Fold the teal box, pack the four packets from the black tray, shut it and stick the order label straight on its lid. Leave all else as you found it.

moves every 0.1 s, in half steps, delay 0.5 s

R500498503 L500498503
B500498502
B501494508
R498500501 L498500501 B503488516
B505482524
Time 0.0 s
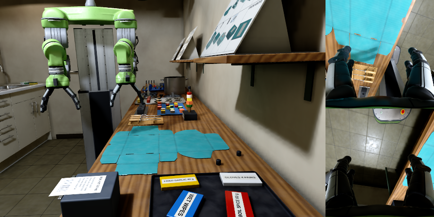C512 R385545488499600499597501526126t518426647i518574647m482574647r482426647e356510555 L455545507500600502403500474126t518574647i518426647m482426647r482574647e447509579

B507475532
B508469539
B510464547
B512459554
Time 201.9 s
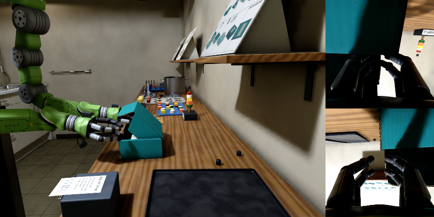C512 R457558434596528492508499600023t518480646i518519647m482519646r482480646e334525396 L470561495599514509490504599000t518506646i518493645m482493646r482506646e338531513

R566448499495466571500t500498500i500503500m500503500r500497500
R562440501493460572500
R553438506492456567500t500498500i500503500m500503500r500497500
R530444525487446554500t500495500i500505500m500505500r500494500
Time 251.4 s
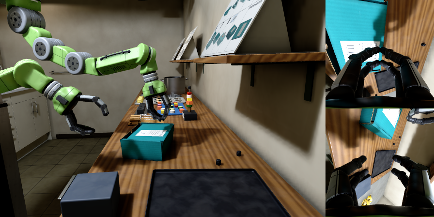C512 R445542419576565503563425521059t518462647i518537646m482537646r482463646e319513419 L494551464523597494596476485000t518508647i518493646m482493646r482508646e406498491

L437468594497478505500t500502500i500498500m500498500r500502500
L438468593497478505500t500507500i500493500m500493500r500507500
L445468588497480505500t500511500i500489500m500489500r500512500
L464478557498488504500t500515500i500484500m500484500r500516500
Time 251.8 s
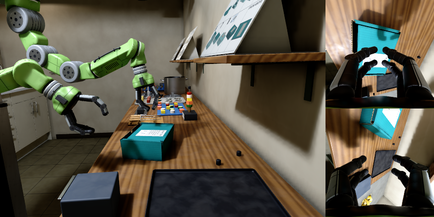C512 R445542419576565503563425521059t518462647i518537646m482537646r482463646e319513419 L481545485522597494598478503015t518516647i518485646m482485647r482515646e394509503

Lt500517500i500482500m500482500r500518500
L497498502501498502500r500513500
hold
hold
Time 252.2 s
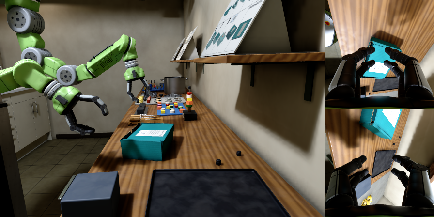C512 R445542419576565503563425521059t518462647i518537646m482537646r482463646e319513419 L469538505521598494596480518026t518521647i518479647m482480647r482520647e386511511

L494498499m500498500
Li500499500
hold
hold
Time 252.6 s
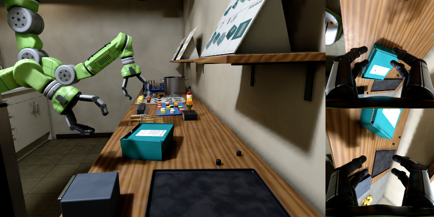C512 R445542419576565503563425521059t518462647i518537646m482537646r482463646e320513419 L466536510520598494596482522060t518539647i518462647m482462647r482538647e385510512

hold
hold
hold
hold
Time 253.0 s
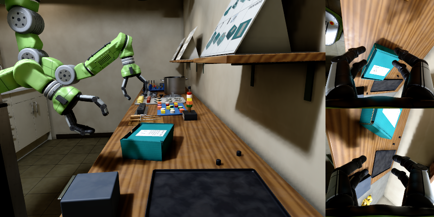C512 R445542419576565503563425521059t518462647i518537646m482537646r482463646e319513419 L466536510520598495596482522065t518540647i518460647m482459647r482540647e385510512

L497498500
hold
hold
hold
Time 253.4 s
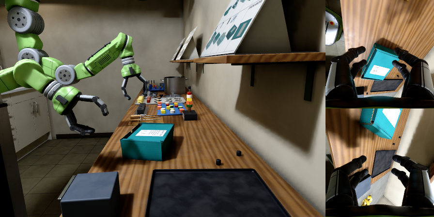C512 R445542419576565503563425521059t518462647i518537646m482537646r482463646e319513419 L466536509520598495596482522065t518540647i518459647m482459647r482540647e385510512

hold
hold
hold
hold
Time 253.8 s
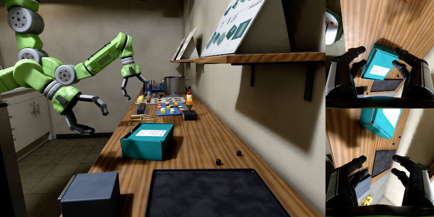C512 R445542419576565503563425521059t518462647i518537646m482537646r482463646e319513419 L466536510520598495596482522065t518540647i518459647m482459647r482540647e385510512

done
